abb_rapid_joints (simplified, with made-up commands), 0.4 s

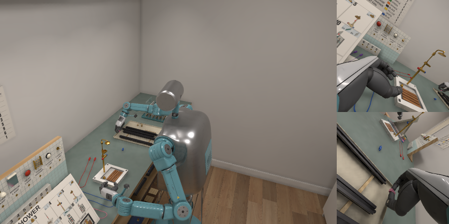R joints 75 32 -57 38 100 -72 -97, 645 -297 40, 22 -1 -97, 7 100 0, 0, tips 18 35 106, 18 57 108, 6 43 68. L joints -28 14 38 126 101 -53 11, 348 303 111, 36 -89 -26, -93 -38 0, 31, tips 15 -23 125, 21 -70 125, 4 -70 125. Torso joints 253. Base. Camera -260 1200 1125, 28 -85 -46, -94 -34 6
T_ROB_R: MoveAbsJ [75.1,32.0,-57.2,38.2,100.2,-72.3,-96.8], v10, fine, tool0;
T_ROB_R: g_MoveTo 0.1;
T_ROB_R: Set_thumb [17.6,35.0,105.9];
T_ROB_R: Set_index [18.5,56.6,108.0];
T_ROB_R: Set_middle [6.3,43.5,67.6];
T_ROB_L: MoveAbsJ [-28.4,14.5,37.7,126.0,100.8,-53.2,11.1], v10, fine, tool0;
T_ROB_L: g_MoveTo 31.2;
T_ROB_L: Set_thumb [15.4,-23.3,124.7];
T_ROB_L: Set_index [20.9,-69.5,125.1];
T_ROB_L: Set_middle [4.3,-69.6,125.2];
Set_torso [252.8];
Set_base [0.0,0.0,0.0];

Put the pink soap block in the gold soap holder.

T_ROB_R: MoveAbsJ [74.5,34.5,-57.1,44.6,99.8,-72.1,-92.6], v80, fine, tool0;
T_ROB_R: g_MoveTo 0.0;
T_ROB_R: Set_thumb [17.9,37.5,104.9];
T_ROB_R: Set_index [18.6,54.4,107.1];
T_ROB_R: Set_middle [6.3,43.6,67.9];
T_ROB_L: g_MoveTo 31.1;
T_ROB_L: Set_thumb [15.6,-23.3,124.7];
T_ROB_L: Set_index [20.9,-69.8,125.2];
T_ROB_L: Set_middle [4.3,-69.3,124.8];
Set_base [0.0,0.1,0.0];
